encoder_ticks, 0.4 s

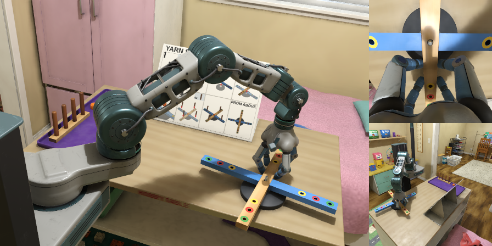R joints 45 7 50 72 0 59 -87, 480 -495 57, 0 1 -100, 81 59 0, 46, tips 0 -33 156, 32 0 157, 0 33 157, -33 0 157. Torso joints 585. Base. Camera -529 -485 773, 82 24 -51, 32 -94 7
2559,2122,2622,2862,2044,2715,1058,46,0,-33,156,32,0,157,0,33,157,-33,0,157,585,0,0,2048

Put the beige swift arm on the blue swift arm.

2559,2123,2621,2867,2043,2712,1060,71,0,-46,157,45,0,157,0,45,157,-45,0,157,585,0,0,2048
